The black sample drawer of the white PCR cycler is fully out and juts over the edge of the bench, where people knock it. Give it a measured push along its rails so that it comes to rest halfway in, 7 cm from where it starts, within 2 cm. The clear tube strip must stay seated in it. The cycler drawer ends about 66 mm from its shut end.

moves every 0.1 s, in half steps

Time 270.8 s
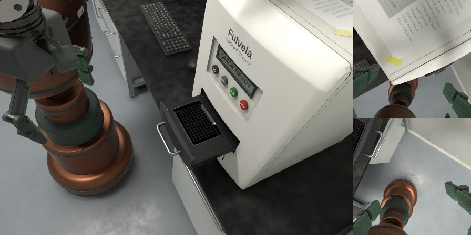C555 R451591319500600500466500406138e388558269 L532545374500600500466500406138e491517444

R500500500500500500460
R507510500499496498460e497496500
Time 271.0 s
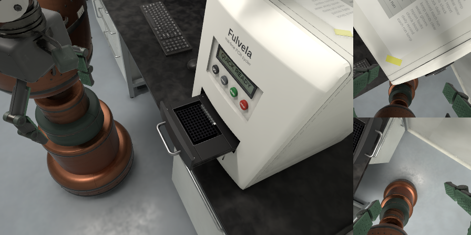C555 R451591318500600500466500406134e388558269 L532545374500600500466500406138e491517444

R517528500497490492460e486492498
R534554499495484486460e480486497
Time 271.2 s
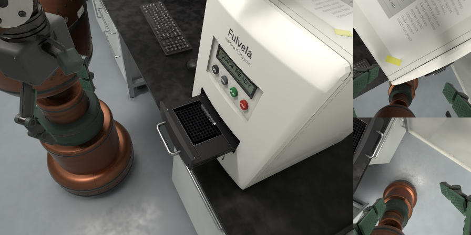C555 R453594318502600499469500405119e387557269 L532545374500600500466500406138e491517444

R549576499493476480460e480492497
R562590499492472476460e486508498
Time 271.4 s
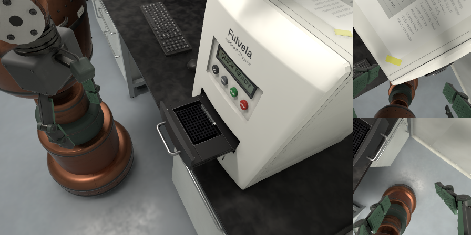C555 R457601318507600497475499403100e386556269 L532545374500600500466500406138e491517444

R567598500491470474460
R570598500492470473460
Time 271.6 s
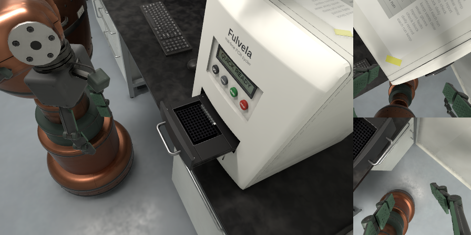C555 R463609318515599495484498401082e386558268 L532545374500600500466500406138e491517444

R571598502491468472460
R574594505491468472460
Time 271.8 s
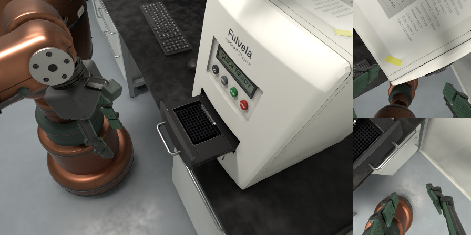C555 R469617318523597495493496400064e386562268 L532545374500600500466500406138e491517444

R576592508491468472460 L498498501
R573584511491472474460
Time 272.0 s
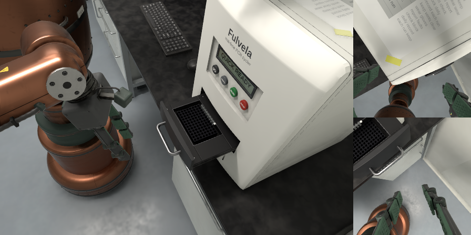C555 R475625319531595495502494400046e387567268 L532545374500600500466500406138e491517444

R567574513492474476460
R555556514494478482460
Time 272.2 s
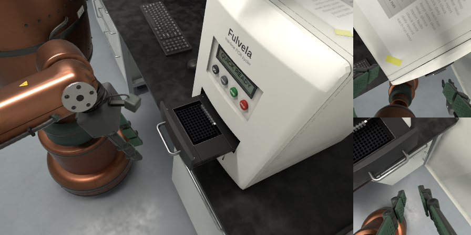C555 R481631320537593495508491401028e388571269 L532545374500600500466500406138e491517444

R544540512496484485500
R529524508497490490500
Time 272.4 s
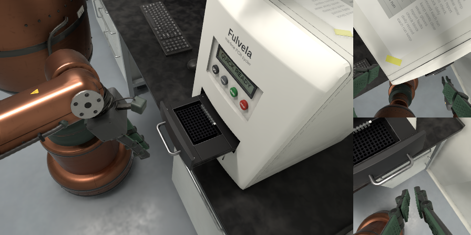C555 R485635320540591496513490401010e390574269 L532545374500600500466500406138e491517444

hold
hold
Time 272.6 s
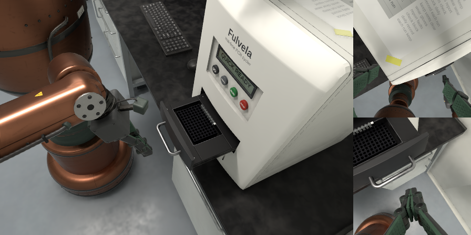C555 R486636321542591496514489402000e390575270 L532545374500600500466500406138e491517444

hold
hold
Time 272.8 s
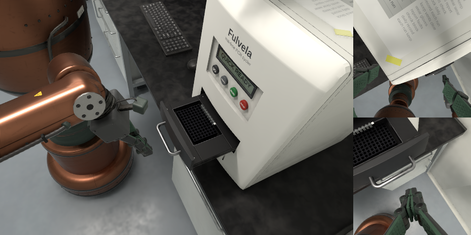C555 R486636321542591496514489402000e390575270 L532545374500600500466500406138e491517444

R513498510
R526496521
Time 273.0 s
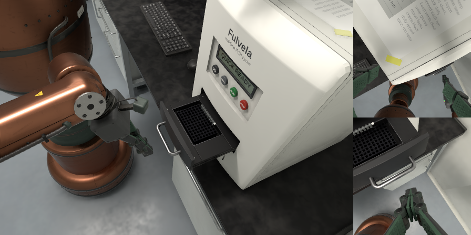C555 R487636321542591496514489402000e390576270 L532545374500600500466500406138e491517444

R539494529
R543494528
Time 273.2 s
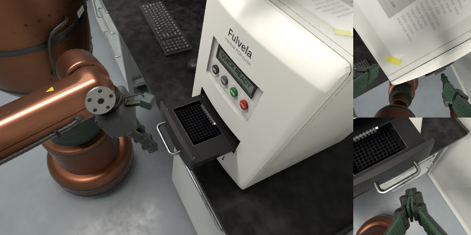C555 R489635323542591496514489402000e394577271 L532545374500600500466500406138e491517444

R542498523
R541498522
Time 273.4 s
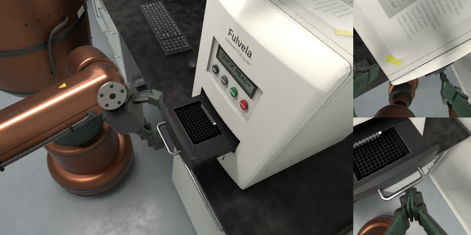C555 R494635326542591496514489402000e399578272 L532545374500600500466500406138e491517444

R543500521500500500500
R544498522
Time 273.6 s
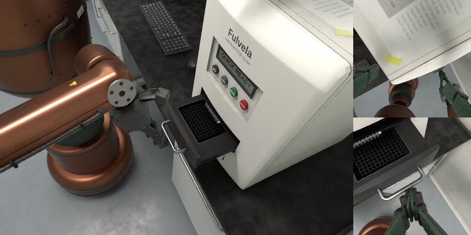C555 R497635327542591496514489402000e402579274 L532545373500600500466500406138e491517444

R544498522
R543498521
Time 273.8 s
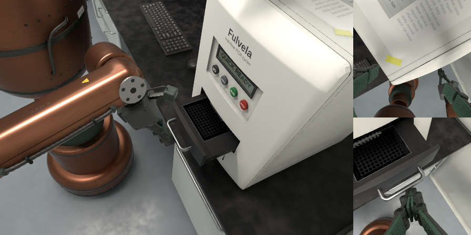C555 R501635329541591496514489402000e406580275 L532545374500600500466500406138e491517444

R539498519
R533498518
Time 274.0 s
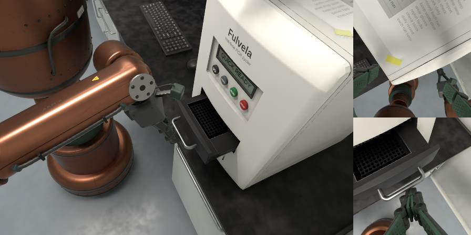C555 R504635331541591496514489402000e410581277 L532545374500600500466500406138e491517444

R528498514
R524498512
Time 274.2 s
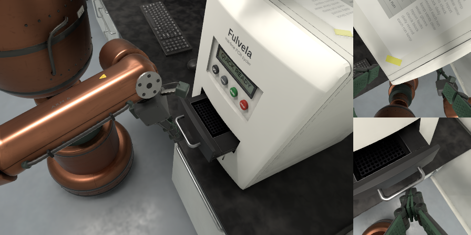C555 R507635332542591496514489402000e413581278 L532545374500600500466500406138e491517444

R519498508
R512498506
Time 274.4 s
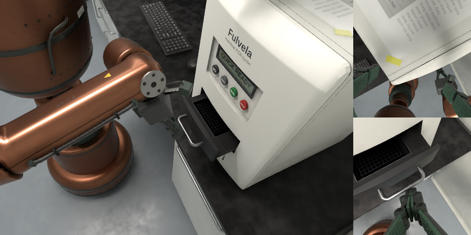C555 R508635332542591496514489402000e414581279 L532545374500600500466500406138e491517444

R508498504
hold
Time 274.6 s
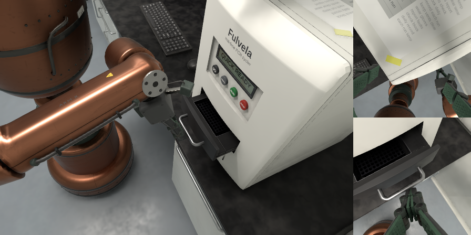C555 R509635333542591496514489402000e415581279 L532545374500600500466500406138e491517444

hold
hold
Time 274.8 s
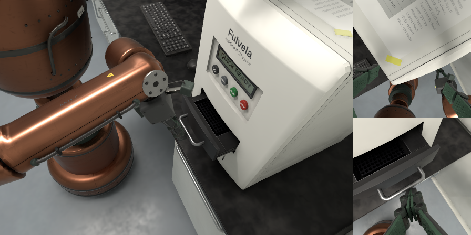C555 R509635333542591496514489402000e415581279 L532545374500600500466500406138e491517444

hold
R485496494
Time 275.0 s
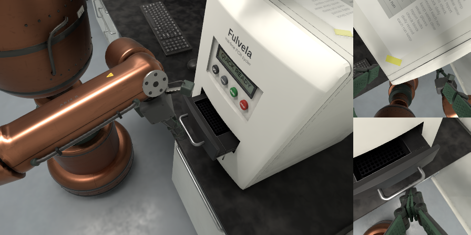C555 R509635333542591496514489402000e415581279 L532545374500600500466500406138e491517444

R468494487500500500540
R441486474500500500540
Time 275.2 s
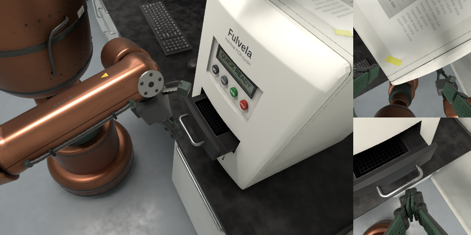C555 R506634331542591496514489402002e413581278 L532545374500600500466500406138e491517444

R421478464500500500540
R408456457500500500540
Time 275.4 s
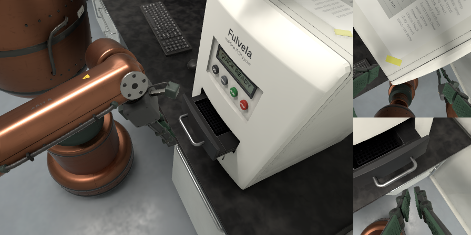C555 R501633329542591496514489402013e407579275 L532545374500600500466500406138e491517444

R402438456500500500540
R411424461501500502540
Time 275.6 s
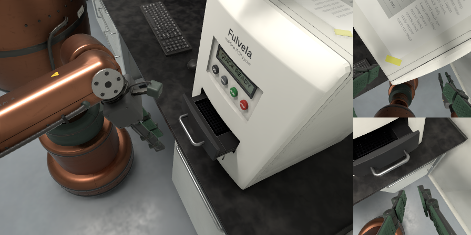C555 R491627324543590496514489402035e399575272 L532545374500600500466500406138e491517444

R427422469500500503540
R449434478500500503540
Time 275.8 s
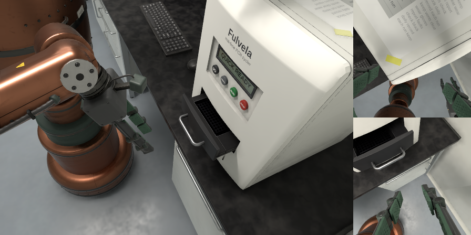C555 R485620322543590496514489402053e392569269 L532545374500600500466500406138e491517444

R466448485500500503540
R481470492501500502540
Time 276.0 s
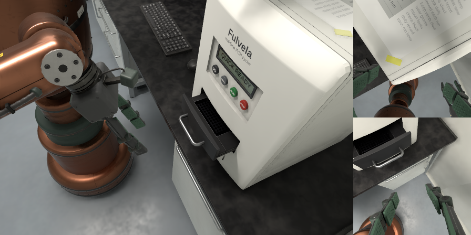C555 R482616320542591496514489402071e388566269 L532545374500600500466500406138e491517444

R492484496500500500540
R497496500500500500540
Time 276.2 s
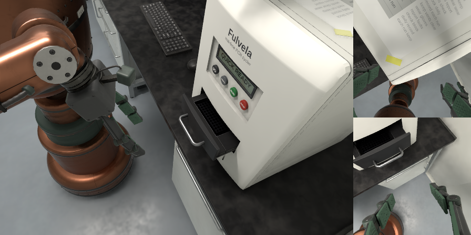C555 R482615320542591496514489402089e387564268 L532545374500600500466500406138e491517444

R500500500500500500540
R500500500500500500540
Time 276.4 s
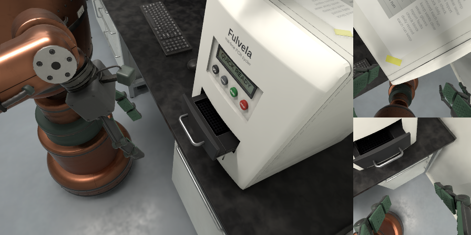C555 R482615320542591496514489402107e387564268 L532545374500600500466500406138e491517444

R500500500500500500536
R498498501
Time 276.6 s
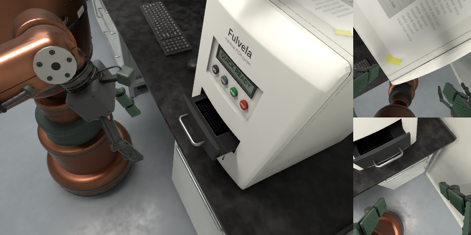C555 R482615320542591496514489402125e387564268 L532545374500600500466500406138e491517444

hold
hold
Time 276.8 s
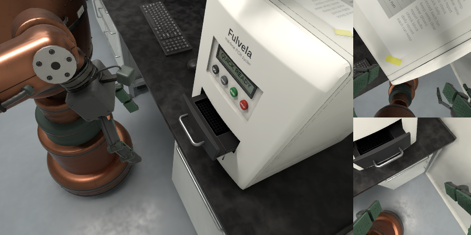C555 R481615320542591496514489402138e387564268 L532545374500600500466500406138e491517444

hold
hold
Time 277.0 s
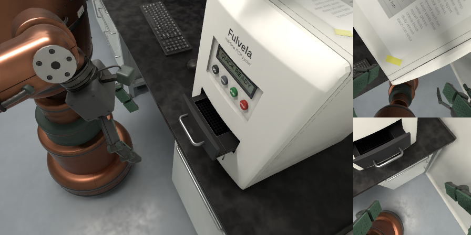C555 R481615320542591496514489402138e387564268 L532545374500600500466500406138e491517444

R500500500
hold
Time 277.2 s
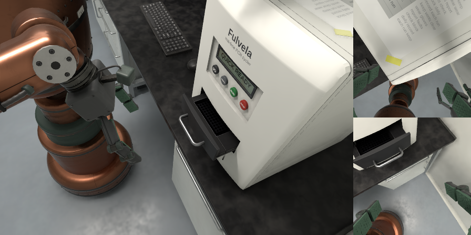C555 R481615320542591496514489402138e387564268 L532545374500600500466500406138e491517444

hold
hold
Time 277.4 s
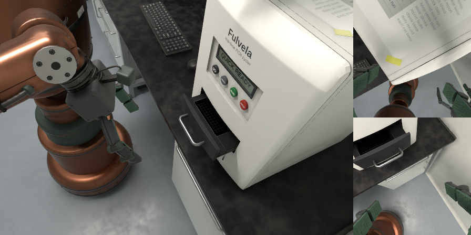C555 R482615320542591496514489402138e387564268 L532545374500600500466500406138e491517444

hold
hold
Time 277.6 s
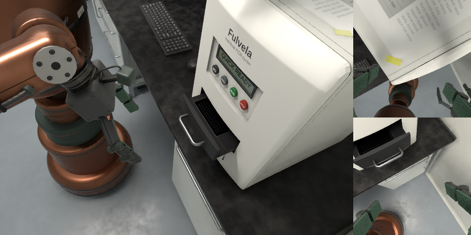C555 R482615320542591496514489402138e387564268 L532545374500600500466500406138e491517444

done
